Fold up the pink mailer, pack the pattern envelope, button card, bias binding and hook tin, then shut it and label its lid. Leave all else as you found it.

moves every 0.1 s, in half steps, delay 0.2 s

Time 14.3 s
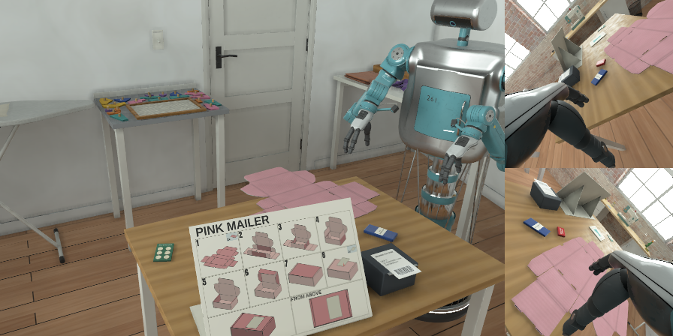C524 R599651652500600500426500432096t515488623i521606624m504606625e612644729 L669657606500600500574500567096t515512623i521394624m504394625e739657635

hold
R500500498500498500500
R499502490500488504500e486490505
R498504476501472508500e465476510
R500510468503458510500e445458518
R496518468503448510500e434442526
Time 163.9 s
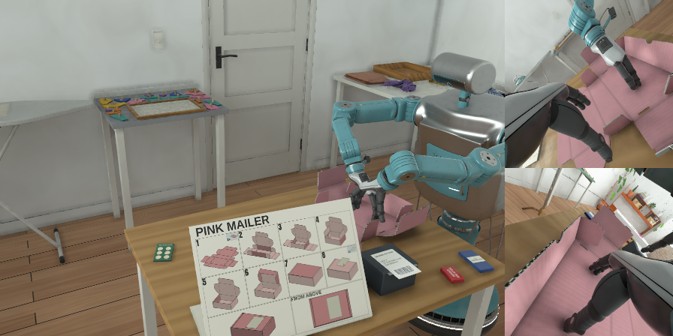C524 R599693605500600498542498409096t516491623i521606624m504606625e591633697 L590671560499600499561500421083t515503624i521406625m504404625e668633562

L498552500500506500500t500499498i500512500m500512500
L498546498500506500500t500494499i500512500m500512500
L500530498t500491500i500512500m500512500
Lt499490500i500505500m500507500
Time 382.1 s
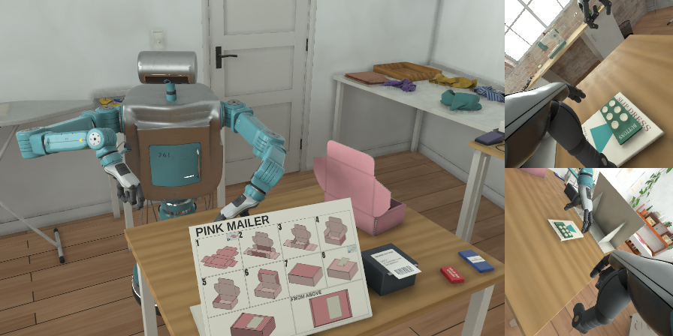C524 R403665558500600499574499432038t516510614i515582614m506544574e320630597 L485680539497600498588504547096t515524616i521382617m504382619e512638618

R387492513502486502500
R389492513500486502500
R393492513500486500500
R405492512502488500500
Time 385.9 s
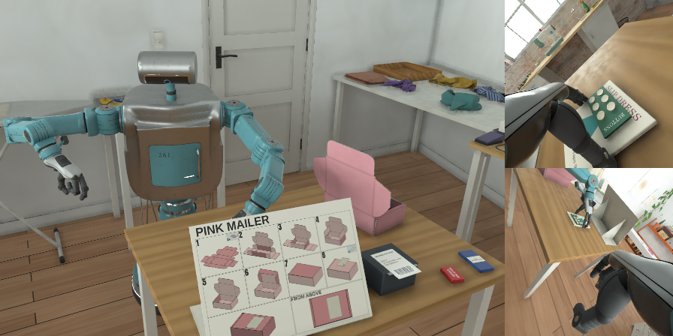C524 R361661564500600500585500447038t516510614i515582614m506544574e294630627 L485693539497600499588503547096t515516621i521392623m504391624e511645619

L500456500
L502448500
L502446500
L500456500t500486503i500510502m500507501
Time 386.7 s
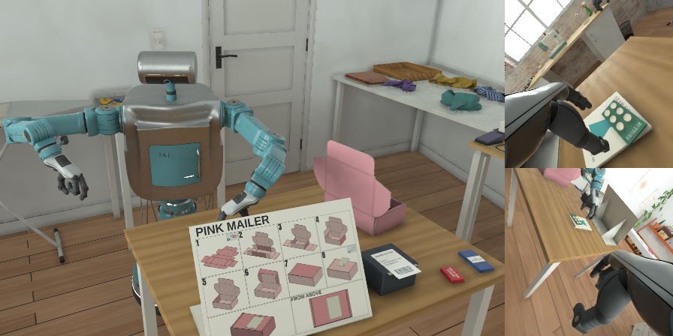C524 R360661564500600500585500447038t516510614i515582614m506544574e294630627 L485677539497600498588504547066t515491626i520414627m504406625e513638619

Lt500498500m500505500
Lt500495500m500505500
Lt500494500i500504500m500505500
Li500504500m500505500
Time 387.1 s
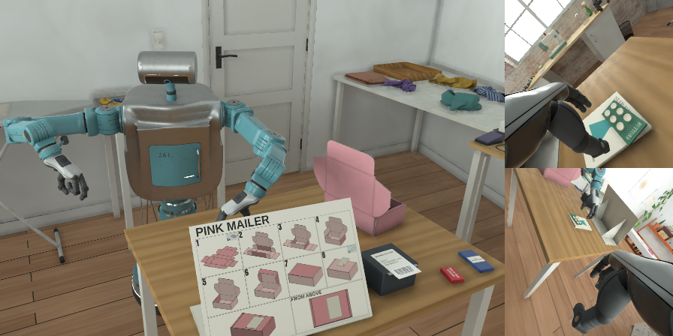C524 R361661564500600500585500447038t516510614i515582614m506544574e294630627 L485677539497600498588504547069t515495624i521410626m504411625e513638619

Lt500496500i500504500m500505500
Lt500496500i500504500m500505500
Lt500496500i500504500m500505500
Lt500496500i500505500m500505500
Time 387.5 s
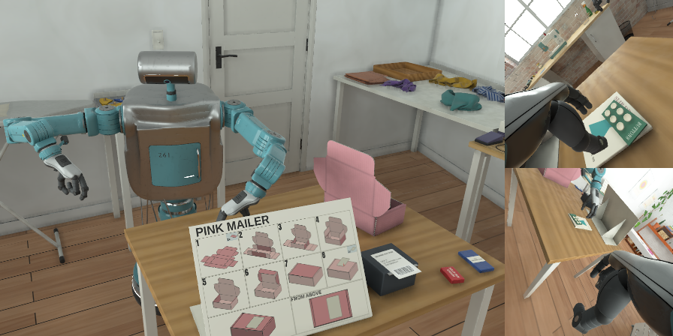C524 R361661564500600500585500447038t516510614i515582614m506544574e294630627 L485677539497600498588504547058t516489624i521415626m504417625e513638619

Lt499496500i500505500m500505500
Lt499496500i500505500m500505500
Lt500496500i500505500m500505500
Lt500496500i500505500m500505500
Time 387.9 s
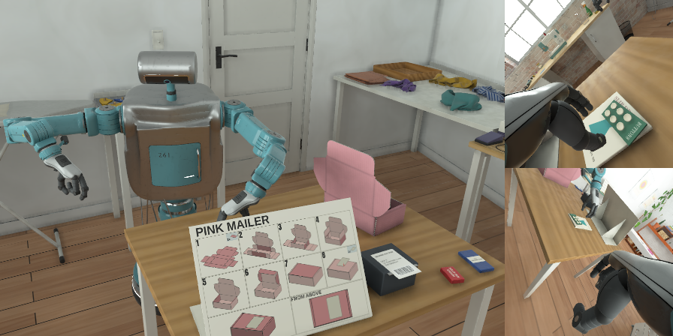C524 R361661564500600500585500447038t516510614i515582614m506544574e294630627 L485677539497600498588504547048t515485624i521420626m505423625e513638619

Lt500496500i500505500m500505500
Lt500496500i500506500m500505500
Lt500496500i500506500m500505500
Lt500496500i500506500m500505500
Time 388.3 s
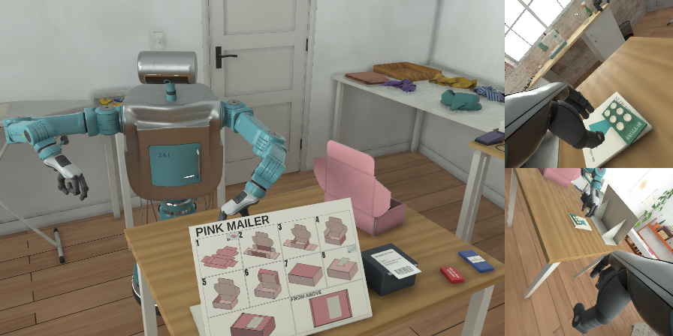C524 R361661564500600500585500447038t516510614i515582614m506544574e294630627 L485677539497600498588504547037t515480624i521426626m505430625e513638619

Lt500496500i500506500m500505500
Lt500496500i500506500m499505500
Lt500496500i500506500m499505500
Lt500495500i500506500m500505500
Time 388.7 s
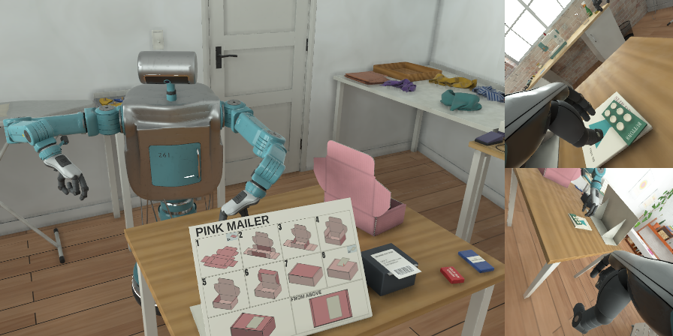C524 R361661564500600500585500447038t516510614i515582614m506544574e294630627 L485677539497600498588504547026t515476624i521434626m505436625e513638619

Lt500495500i500506500m500505500
Lt500495500i500506500m500506500
Lt500495500i500506500m500506500
Lt500495500i500507500m500506500
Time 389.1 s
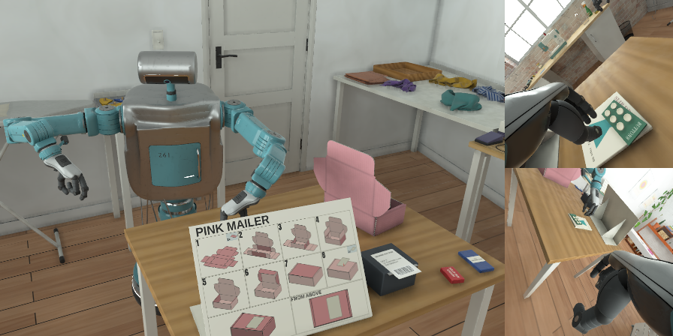C524 R361661564500600500585500447038t516510614i515582614m506544574e294630627 L485677539497600498588504547014t515470624i521441626m504442626e513638619

Lt500495500i500506500m500505500
Li500503500m500501500
L496502498t500504500i500492499m500490500
L488504493502502500500t500510500i500484500m500487500
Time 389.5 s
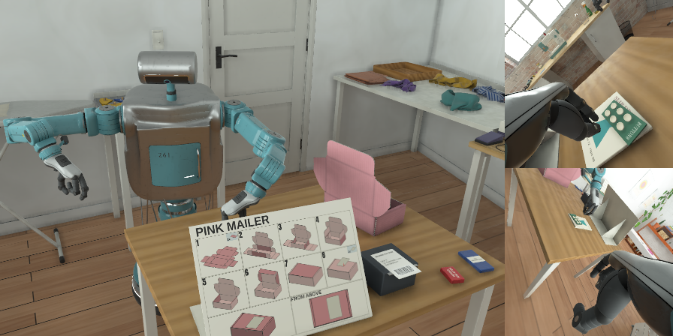C524 R361661564500600500585500447038t516510614i515582614m506544574e294630627 L485677539497600498588504547001t516465625i521448626m504449626e513638619

L483508491t500516500i500480500m500484500
L481508489500504498500t500518500i500481500m500484500
L488506493t500519500i500480500m500483500
L494502496t500519500i500480500m500480500
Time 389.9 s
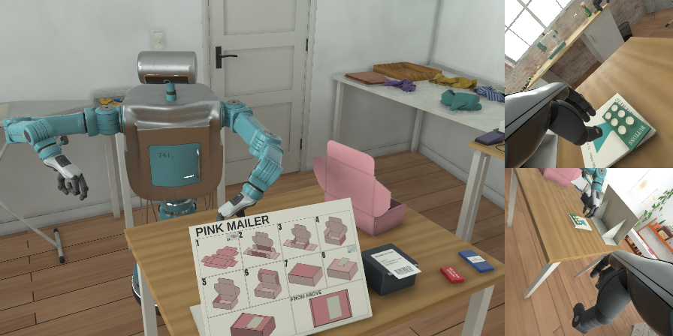C524 R360661564500600500585500447038t516510614i515582614m506544574e294630627 L482678538497600499589503546028t516476625i521432626m504434626e510637617

Lt500519499i500481499m500482500
Lt500517500i500482499m500479500
Lt500515499m500479499
Lt500514496i500483495m500481497
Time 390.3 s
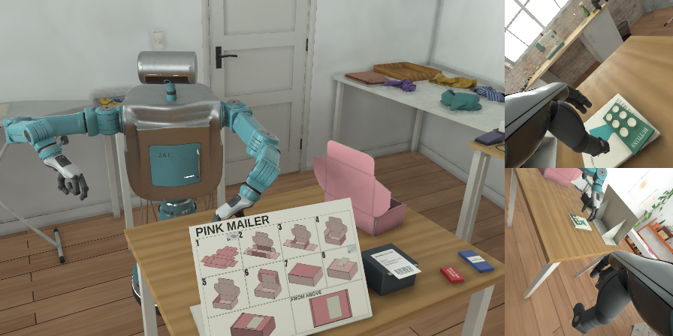C524 R361661564500600500585500447038t516510614i515582614m506544574e294630627 L481679537498600499589503545074t515498625i521408626m504411626e507637616

Lt500517492i500484492m500486494
Lt497515492i500486492m500488493
Lt500510495
hold
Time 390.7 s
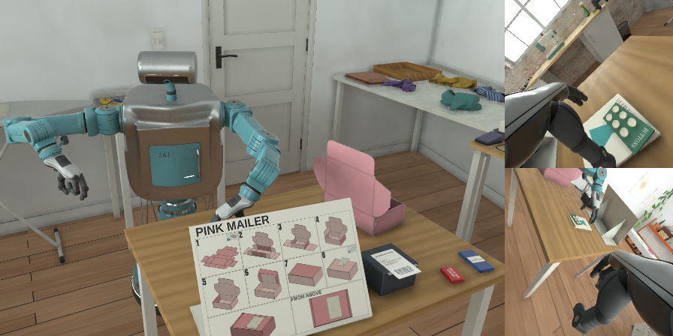C524 R361661564500600500585500447038t516510614i515582614m506544574e294630627 L481679537497600499589503545096t515518620i521388620m504389622e507637616

L500516500
L500538500
L500552500
L500548498
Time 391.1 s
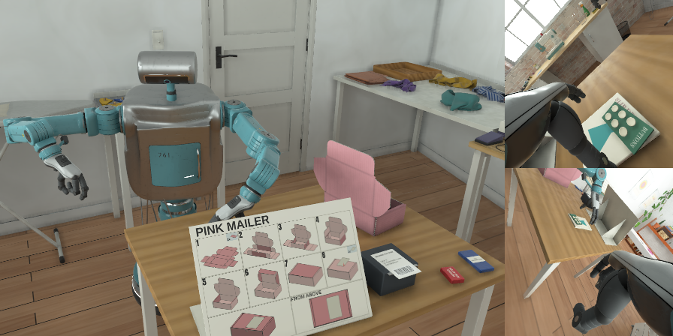C524 R360661564500600500585500447038t516510614i515582614m506544574e294630627 L481681537498600499589503545096t515524617i522383617m504382618e507638616

L500540500
L500534500
L500526500
L500518500
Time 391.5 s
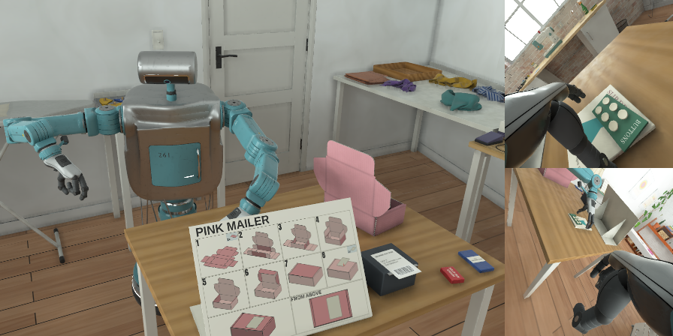C524 R360661564500600500585500447038t516510614i515582614m506544574e294630627 L481691537497600499589503545096t515524617i522383617m504382618e506642616

L500512500
hold
hold
Li500498499
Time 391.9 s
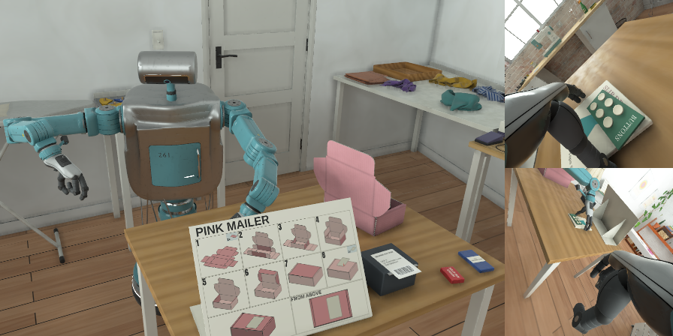C524 R361661564500600500585500447038t516510614i515582614m506544574e294630627 L481694537497600499589503545096t515524617i522383617m504382618e505644616

Lt500494503i500503502m500504503
hold
Li500504503m500504503
Li500503502m500505503
Li500503503m500505503
Li500504503m500505503
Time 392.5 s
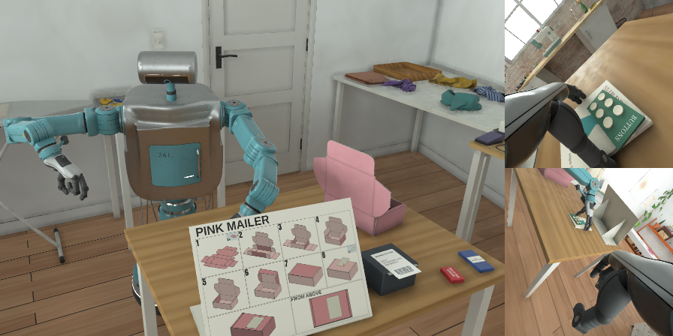C524 R361661564500600500585500447038t516510614i515582614m506544574e294630627 L481694537498600499589503545096t515520619i521385618m504386621e505644616

Lt500498501i500505503m500506503
L500504500t500495503i500508504m500506502
Lt500499501i500507503m500507502
Lt500500499i500502500m500507501
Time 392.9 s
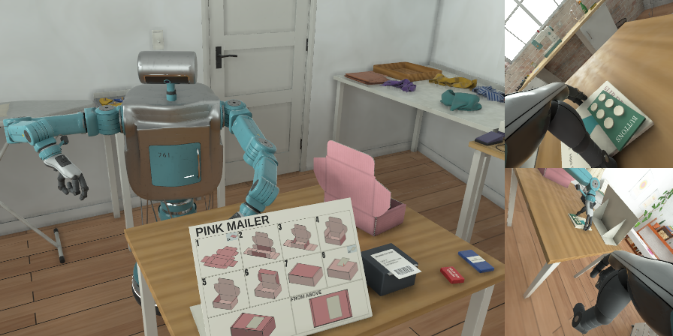C524 R360661564500600500585500447038t516510614i515582614m506544574e294630627 L481694537497600499589503545096t515519619i521389622m504389624e505644616

Lt500497501i500502501m500501500
L502506502502500498500t500489504i500504501m501502500
R500500500 Lt500484506i500508503m500504501
Lt500483505i499510503m500506501
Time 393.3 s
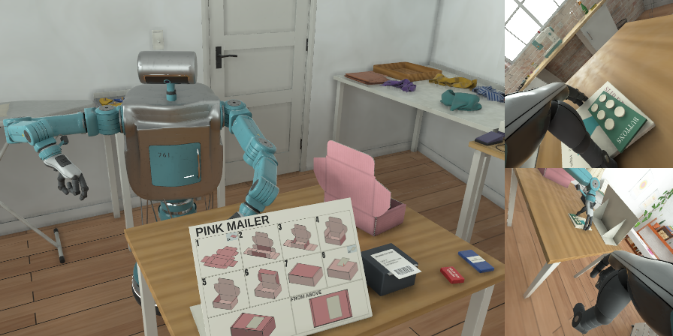C524 R360661564500600500585500447038t516510614i515582614m506544574e294630627 L481694537497600498589504545096t515520619i521391623m504391624e505644616

hold
L500502500i499511503
L500498500t500485504m500507501
L500490500
L502482500
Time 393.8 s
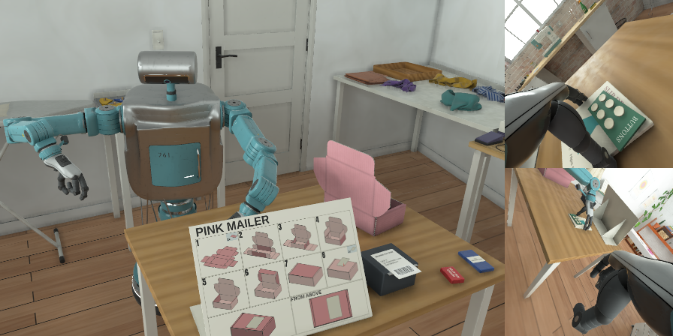C524 R360661564500600500585500447038t516510614i515582614m506544574e294630627 L481694537498600499589502545096t515517621i521391623m504391624e505644616

L500478500
L500476500e506482500
L500482500
L500490500
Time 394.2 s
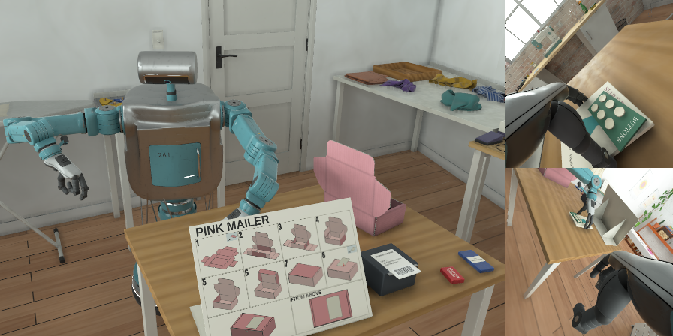C524 R360661564500600500585500447038t516510614i515582614m506544574e294630627 L481690537498600499589502545096t515517621i521392623m504392624e505643616

L500498500
hold
hold
L500486500
L500466500
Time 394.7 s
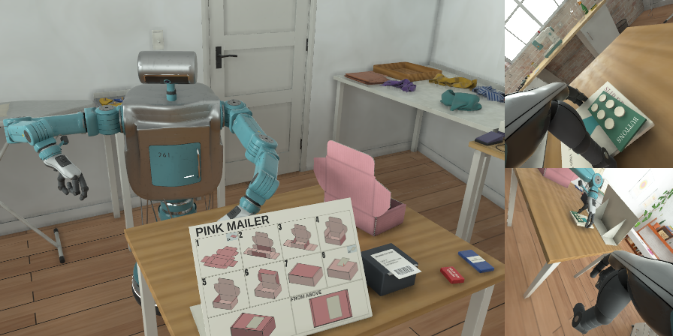C524 R360661564500600500585500447038t516510614i515582614m506544574e294630627 L481689537498600499589502545096t515517621i521392623m504392624e506641616

L496444506500496500500
L489432517500490500500
L480436529500480500500
L471448544500470500500
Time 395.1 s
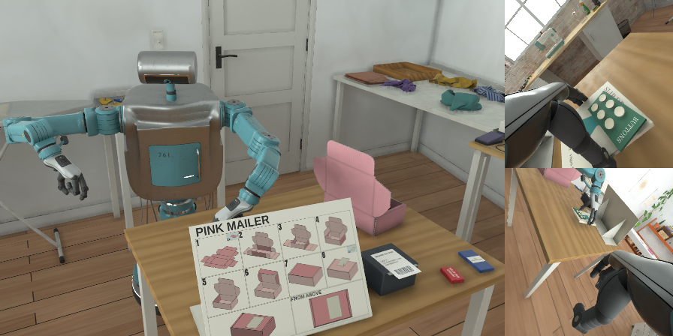C524 R360661564500600500585500447038t516510614i515582614m506544574e294630627 L480680538498600499588502547096t515517621i521392623m504392624e508638617

L463466552502464500500e569494546
L460476557502462502500e557490540
L458484557500464504500e544490533
L460488557500464502500
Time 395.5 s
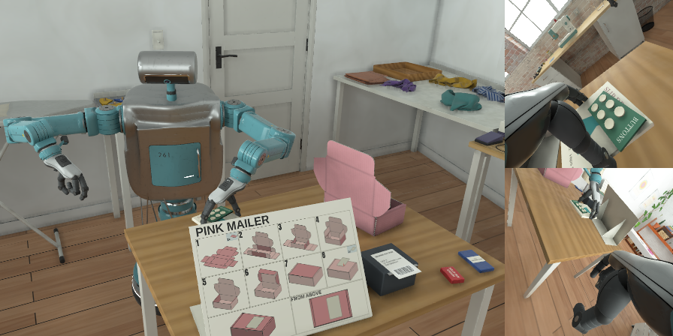C524 R361661564500600500585500447038t516510614i515582614m506544574e294630627 L474670547499600499575501566096t515517621i521392623m504392624e522637624

L460490557502462502500
L459490555502462502500
L459490555500464502500
L461492555502464500500
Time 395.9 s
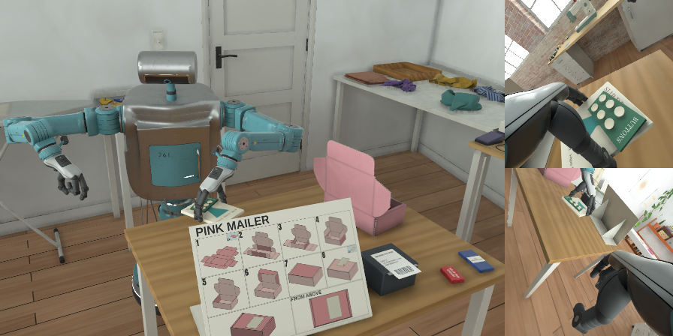C524 R360661564500600500585500447038t516510614i515582614m506544574e294630627 L466668559499600498554502584096t515517621i521392623m504392624e530635630

L461492555502462500500
L459490555502462502500
L463490550500464502500
L469492544502470500500t500486504i501510503
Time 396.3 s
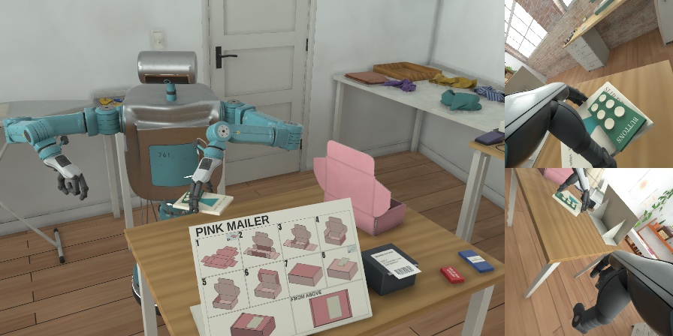C524 R360661564500600500585500447038t516510614i515582614m506544574e294630627 L458666571499600498530502595096t515517621i521392623m504392624e530632630

L480496529502480500500
L491498513
L498498504500498500500
hold
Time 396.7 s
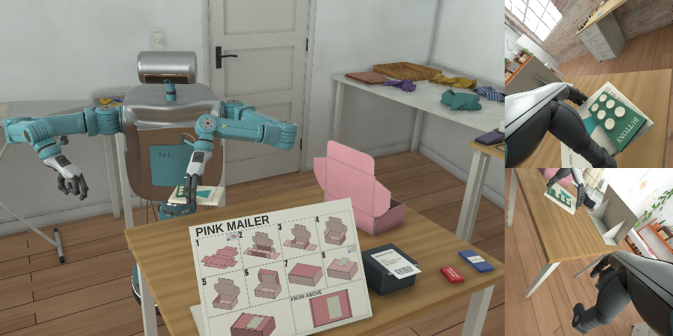C524 R360661564500600500585500447038t516510614i515582614m506544574e294630627 L452665579499600498511502599096t515518621i522392623m504392624e525630626

hold
B499501499
B498504498
L500500500 B495509495
B493514493
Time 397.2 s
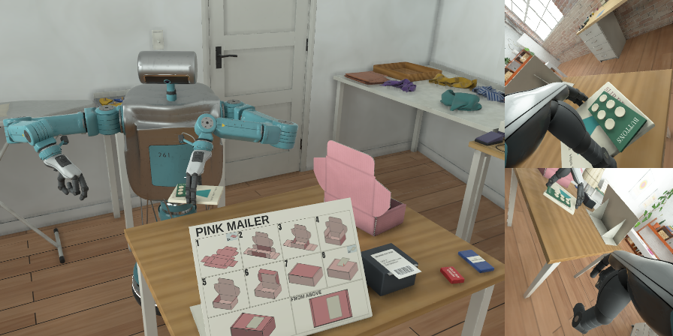C524 R360662564500600500585500447038t516510614i515582614m506544574e294630628 L452665579499600498511502599096t515518621i522392623m504392624e525630626

B491518490
B489522488
B486526486
B484530484
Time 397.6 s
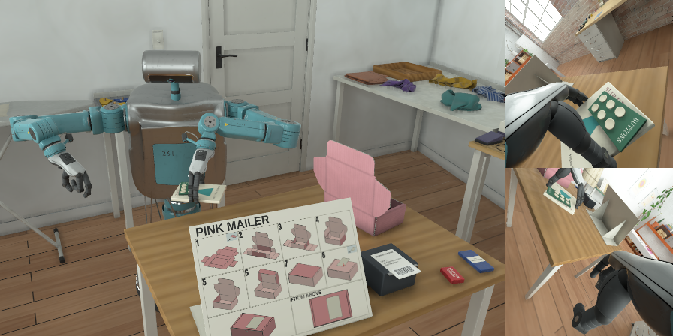C524 R362661569500600500583500445038t516510614i515582614m506544574e297630634 L455665582499600498513502599096t515518621i522392623m504392624e528630628

B482534482
B481538480
B479542478
B477545476
